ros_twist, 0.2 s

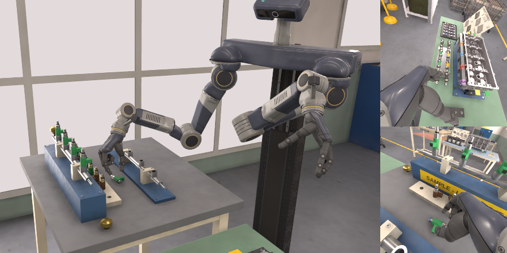R 505 -404 47, 8 41 -91, 98 -21 -1, 21, tips 15 22 125, 15 72 125, 6 43 74, -10 41 66, -21 39 60. L 475 267 273, 66 -31 -68, -6 -93 36, 96, tips 15 12 123, 21 -106 124, 4 -106 125, -13 -107 122, -28 -104 102. Base. Camera 1414 557 647, -78 -54 -31, -58 81 4

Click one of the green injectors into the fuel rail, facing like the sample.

right_twist: {linear: {x: -0.012, y: -0.055, z: 0.008}, angular: {x: 0.83, y: -0.17, z: 0.00}}
right_gripper: {position: 0.020}
right_thumb: {thumb_x: 0.000, thumb_y: 0.000, thumb_z: 0.000}
right_index: {index_x: 0.000, index_y: 0.000, index_z: 0.000}
right_middle: {middle_x: 0.000, middle_y: 0.000, middle_z: 0.000}
right_ring: {ring_x: 0.000, ring_y: 0.000, ring_z: 0.000}
right_little: {little_x: 0.000, little_y: 0.000, little_z: 0.000}
left_twist: {linear: {x: 0.000, y: -0.002, z: 0.000}, angular: {x: 0.00, y: 0.00, z: 0.00}}
left_gripper: {position: 0.096}
left_thumb: {thumb_x: 0.000, thumb_y: 0.000, thumb_z: 0.000}
left_index: {index_x: 0.000, index_y: 0.000, index_z: 0.000}
left_middle: {middle_x: 0.000, middle_y: 0.000, middle_z: 0.000}
left_ring: {ring_x: 0.000, ring_y: 0.000, ring_z: 0.000}
left_little: {little_x: 0.000, little_y: 0.000, little_z: 0.000}
cmd_vel: {linear: {x: 0.000, y: 0.000}, angular: {z: 0.00}}
